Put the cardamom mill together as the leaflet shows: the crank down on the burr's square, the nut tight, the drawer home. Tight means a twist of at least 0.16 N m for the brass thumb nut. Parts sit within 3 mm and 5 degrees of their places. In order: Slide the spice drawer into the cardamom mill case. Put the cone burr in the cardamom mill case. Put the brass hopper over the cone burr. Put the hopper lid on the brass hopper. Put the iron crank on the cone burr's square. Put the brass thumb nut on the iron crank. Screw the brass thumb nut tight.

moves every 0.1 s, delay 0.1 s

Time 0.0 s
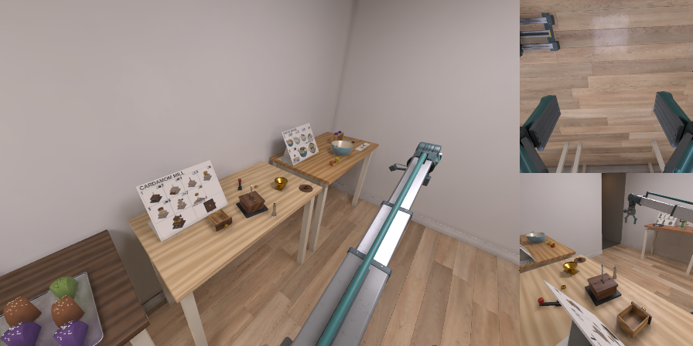C530 R665640432499600500571501570096e649587415

hold
B500498504
B500491513
B500482526
B500473540
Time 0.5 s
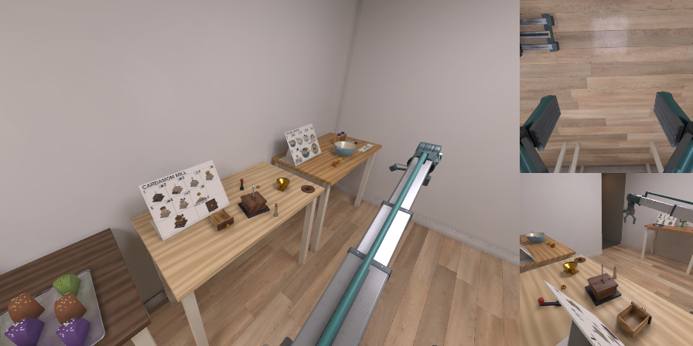C530 R663639437499600500570501572096e648587420

B499466552
B497459562
B495454569
B492450575
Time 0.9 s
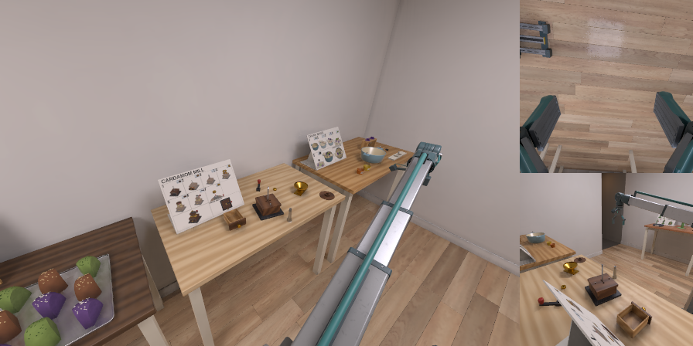C529 R668637442499600500567501574096e652584425

B489448578
B486449578
B484452575
B483456571
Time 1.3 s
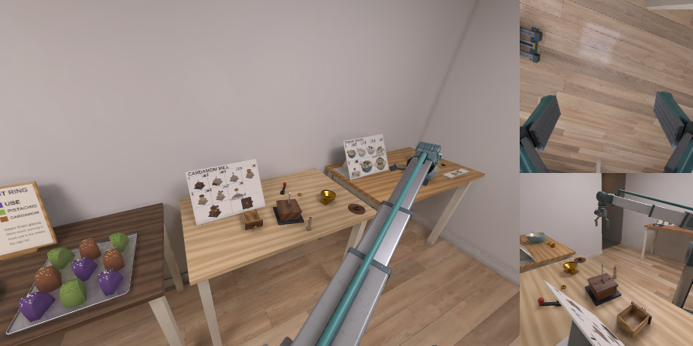C529 R660638445499600499567501574096e645585427

B482461564
B483468555
B486476543
B489483531
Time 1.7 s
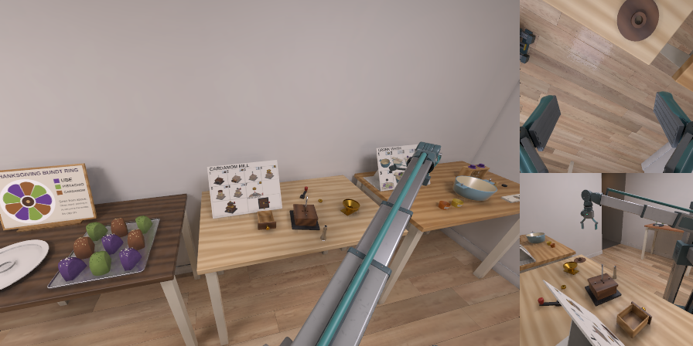C529 R667635444499600499568501573096e651582426

B494491518
hold
hold
hold
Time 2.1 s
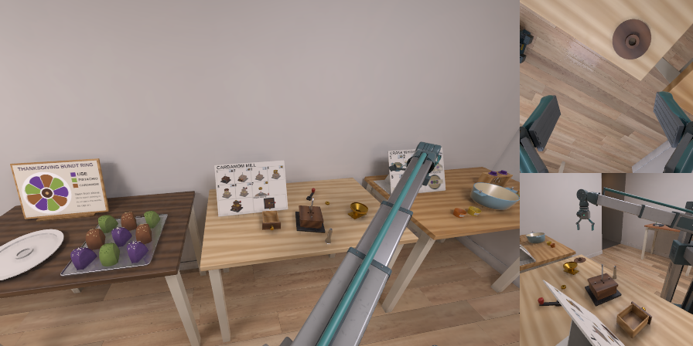C530 R668638436499600499571501571096e652585419

hold
hold
hold
hold
hold
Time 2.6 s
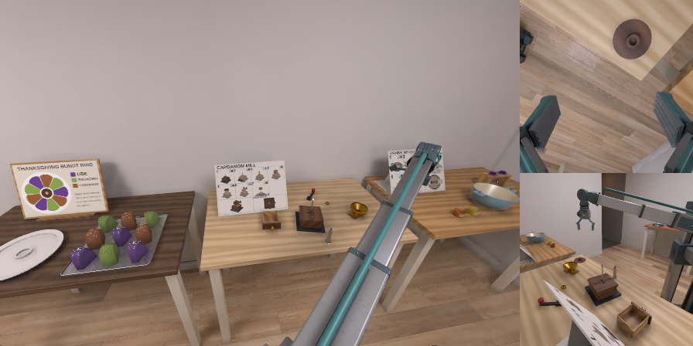C530 R669638436499600500571501571096e653585419

R489502501500502500500
R475504502500503500500
R454509503501506501500
R437513503501508501500
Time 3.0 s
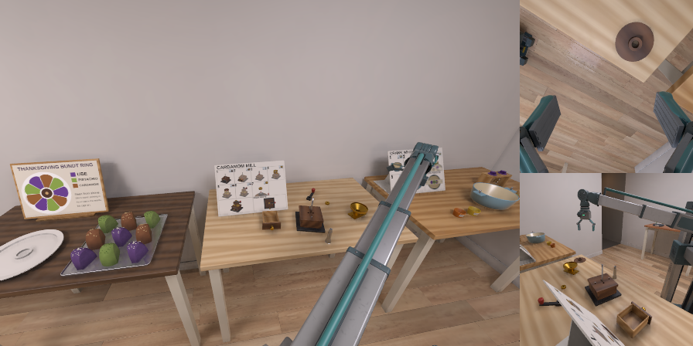C530 R664639437499600500572501569096e650586419

R426515503502510502500
R420516503502511501495
R419516504502511501500
R418517504502511502492
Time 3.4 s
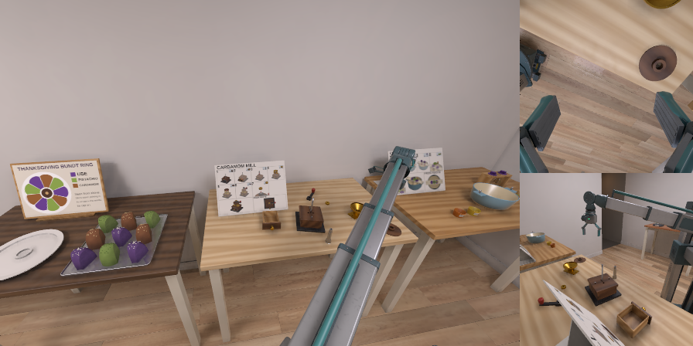C530 R638644438498600502580501560092e625591418

R418519504502511502500
R418521504502511502496
R418522505502511502500
R419523505502511501495
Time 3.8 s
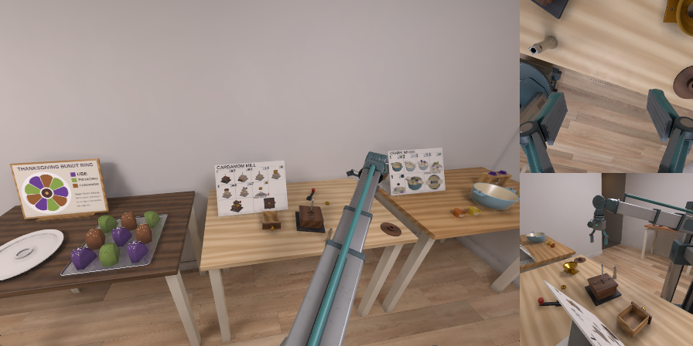C530 R615649439497600504586501551084e607596416

R420523505502511501500
R420523504502511501493
R420525503502511502500
R419527503502511502492
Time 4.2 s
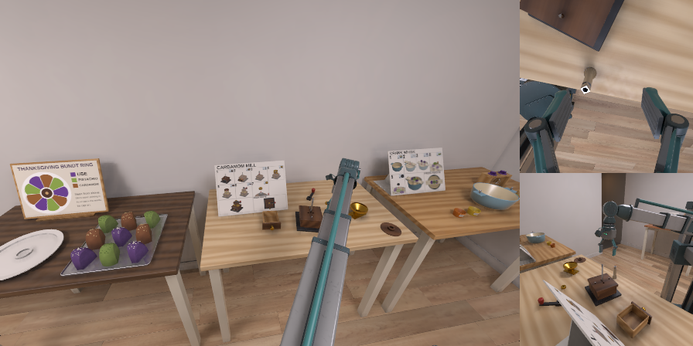C530 R590657441496600507592501540073e584602415

R419528503502511501500
R419528503502511501491
R420528503502511501500
R422528504502511501489
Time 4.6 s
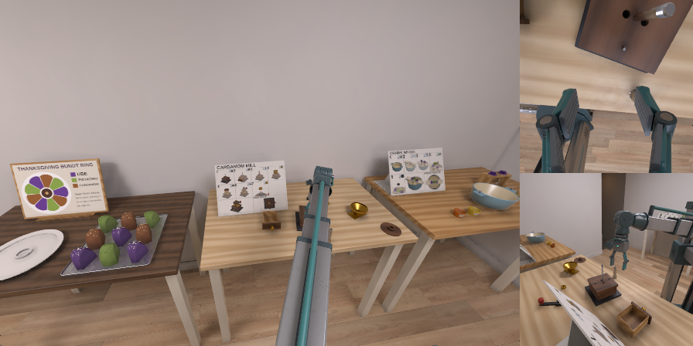C530 R561667442497599510596501527059e556612413

R421531505502511501500
R421534506502510501488
R423534505503510501500
R428532503502509501493
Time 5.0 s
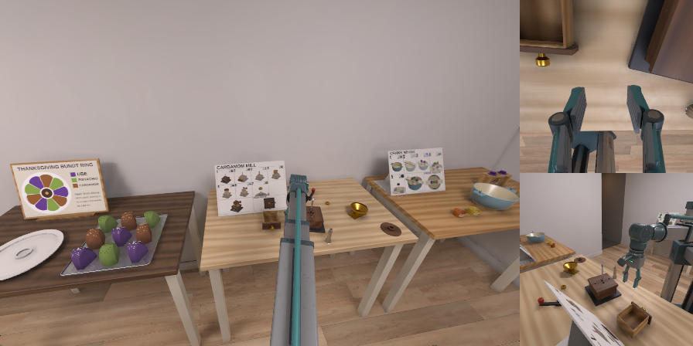C530 R536677444498599512599500515042e534621412

R441526502502508501500
R455521501501506501500
R473513500501504501500
hold
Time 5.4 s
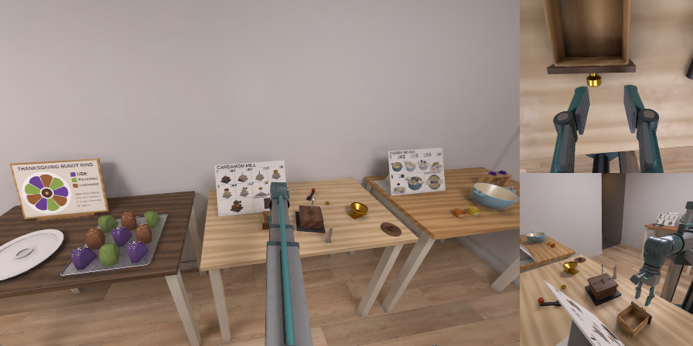C530 R520685444498599514600501508038e520628411

R495502500
hold
hold
hold
R499512501500500500497
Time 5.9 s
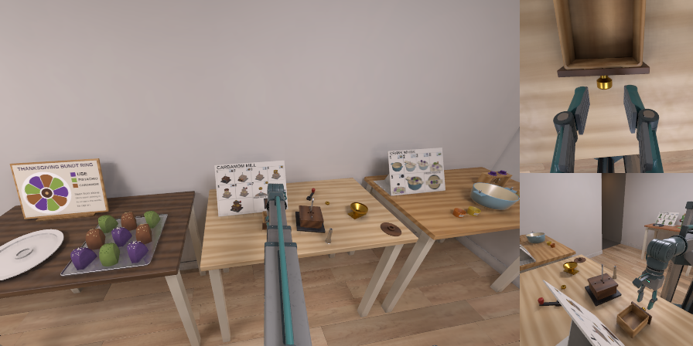C530 R518685444498599514600501507038e519628411

R499523502
R499532504
R500531506
R500522506
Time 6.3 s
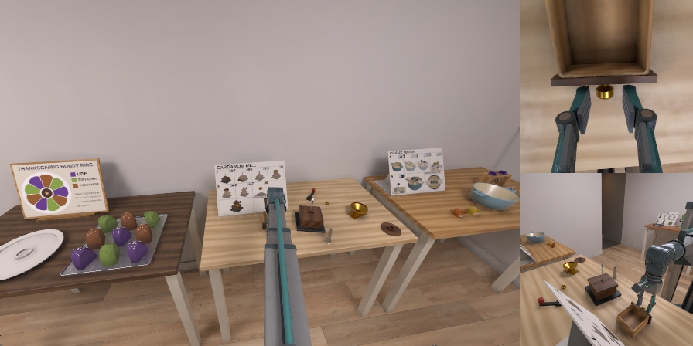C530 R518693445498599514600501507035e519635412

R499512506500499500465
R499505504
hold
hold
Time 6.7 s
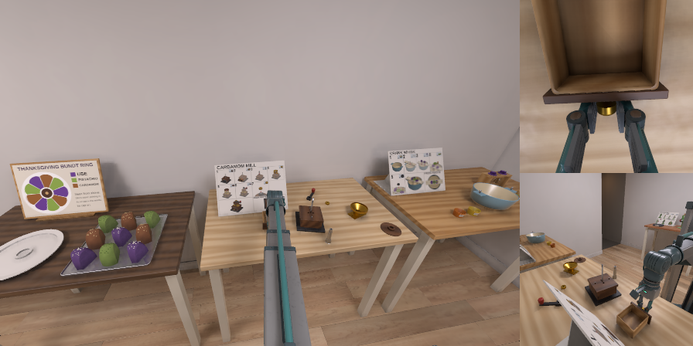C530 R518696447498599514600501508018e519637414

hold
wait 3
R499489501
R502476499
R516464491500495500500
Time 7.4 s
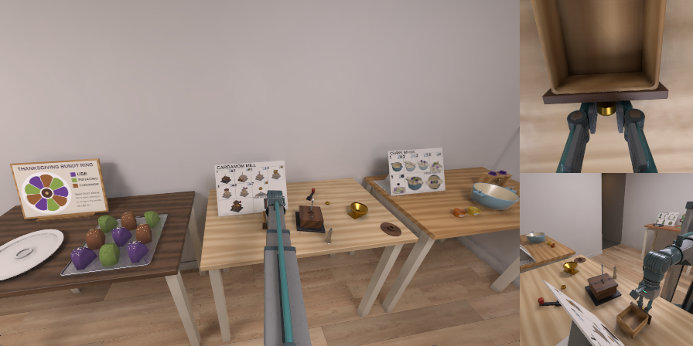C530 R518695447498599514600501508018e519635414

R534460480500490500500
R552464471500484500500
R563471464500479500500
R569477462500477500500
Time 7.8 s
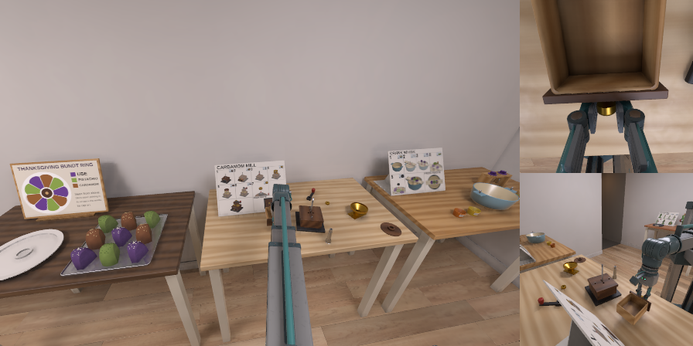C530 R528683441496599514598501519018e531625407

R572479464500475499500
R575479468500474499500
R578480472500473499500
R581480478499473499500
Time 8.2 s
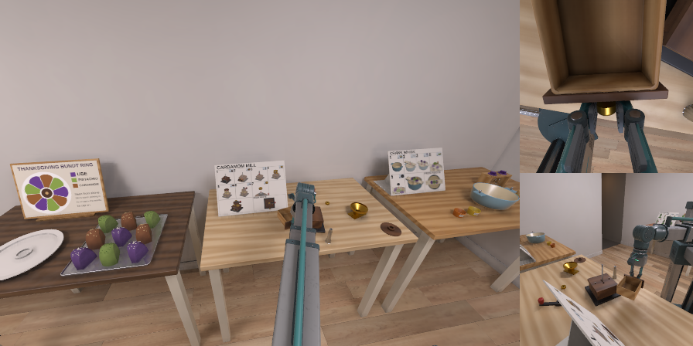C530 R548677431493599513591501542018e547621400

R583480484499472499500
R583481495499472499500
R582483506500471499500
R579485520500472499500
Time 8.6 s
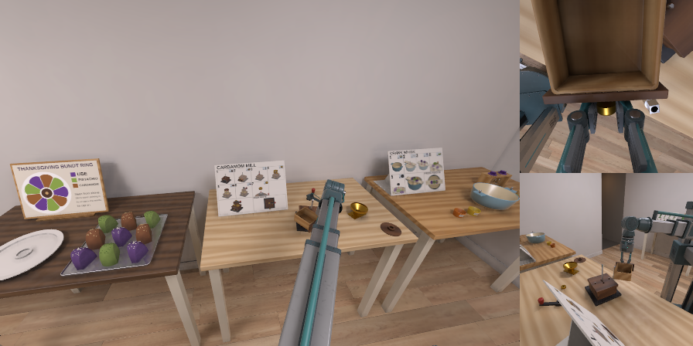C530 R577670425489599509571501570018e576614398

R576488532500472499500
R572490543500474499500
R568492550500475499500
R565494553500476499500
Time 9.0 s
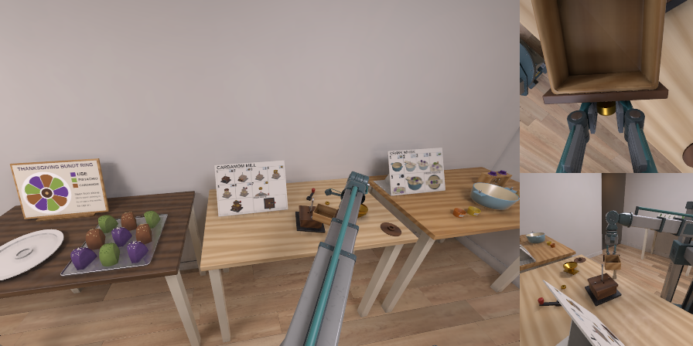C530 R601666435488599505547501588018e599611413

R560498553500476500500
R552512546500480500500
R541529536500484500500
R526545523
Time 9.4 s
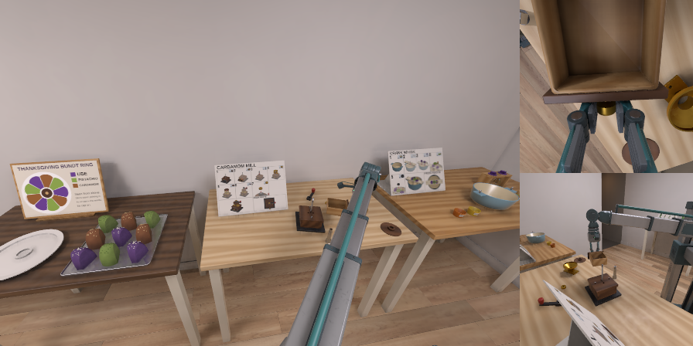C530 R620667451487599502524501597018e616613430

R512553512
R499553506
R488549503
R480537503
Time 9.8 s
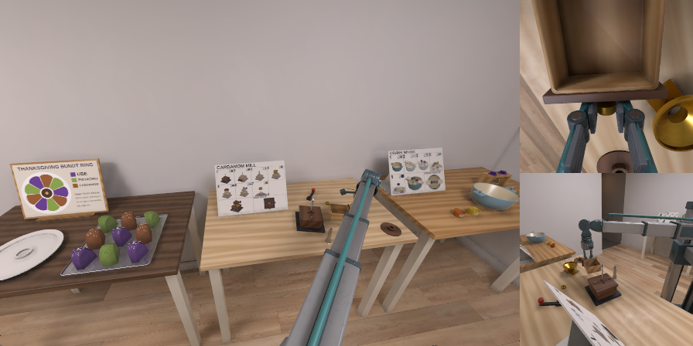C530 R624683455487599501518501598018e618627434

R477526502
R482514502
hold
hold
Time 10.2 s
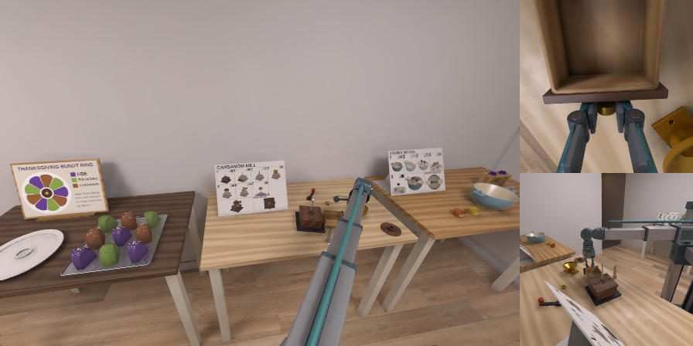C530 R618691456487599501518501598018e612633434

R499500500
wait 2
R499500500
R498502501
R497503502499501500500
R495503502
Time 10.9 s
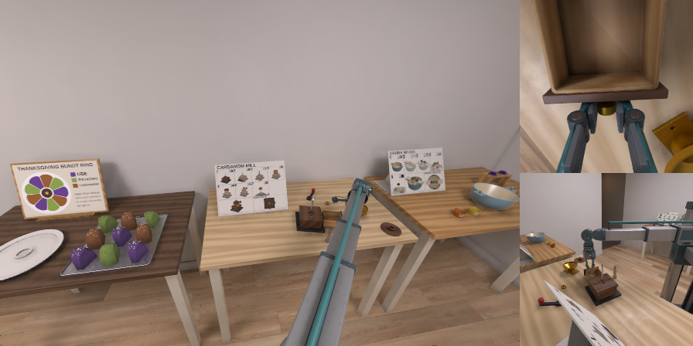C530 R617692456487599501518501598018e611634434

R494502501
R493501501
R493501500
R493501498
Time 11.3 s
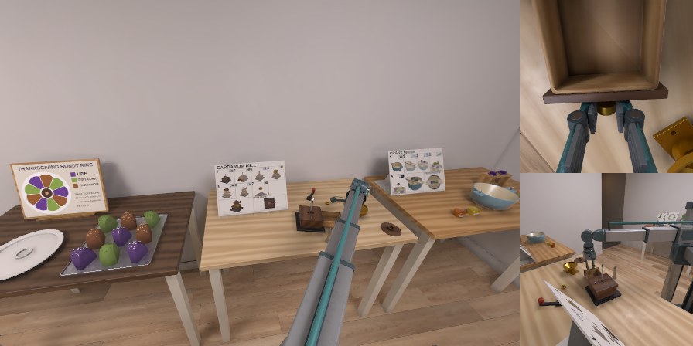C530 R615692457487599501519502598018e610634435

R493501497
R493500497500499500500
R494500499
R494500501500497500500
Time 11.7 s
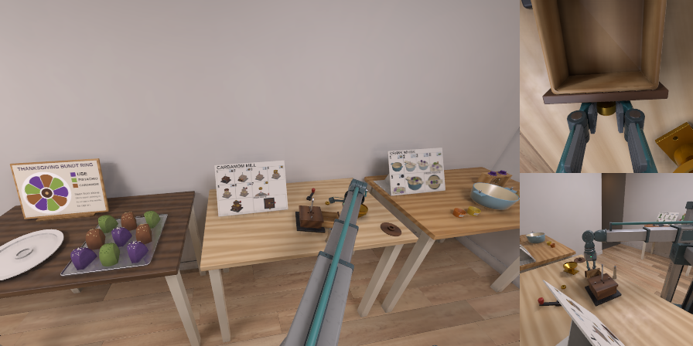C530 R613693456487599501519502598018e608635434

R494500503
R494500504500496500500
R495500505
hold
